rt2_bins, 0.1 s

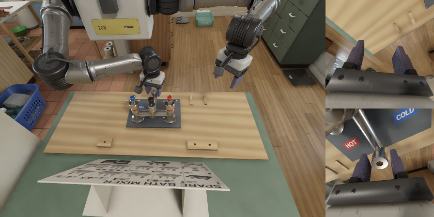R 290 167 953, 0 0 -100, -30 -95 0, 42. L 357 450 1083, 0 0 -100, -77 -64 0, 60. Base. Camera 816 253 1485, -62 -6 -78, -4 100 -5

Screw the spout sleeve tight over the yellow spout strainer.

0 128 128 128 128 128 167 140 128 128 128 128 128 128 91 128 128 128
